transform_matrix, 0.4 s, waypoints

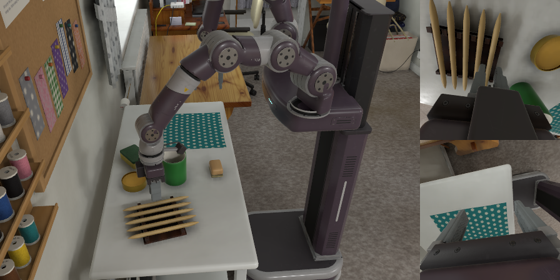R 341 -257 111, -1 0 -100, -100 1 1, 94. L 537 335 60, 1 0 -100, 23 -97 0, 21. Base. Camera 434 1219 833, -6 -83 -56, -100 7 -1
right matrix: -0.007 -1.000 -0.008 0.341 -1.000 0.007 -0.001 -0.257 0.001 0.008 -1.000 0.111; gripper: 0.094
left matrix: 0.974 0.227 0.012 0.537 0.227 -0.974 0.004 0.335 0.012 -0.001 -1.000 0.060; gripper: 0.021
base: 0.000 0.000 0.000

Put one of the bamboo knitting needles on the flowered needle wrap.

right matrix: -0.007 -1.000 -0.009 0.341 -1.000 0.007 -0.001 -0.257 0.001 0.009 -1.000 0.111
left matrix: 0.974 0.227 0.003 0.538 0.227 -0.974 0.005 0.336 0.004 -0.004 -1.000 0.025
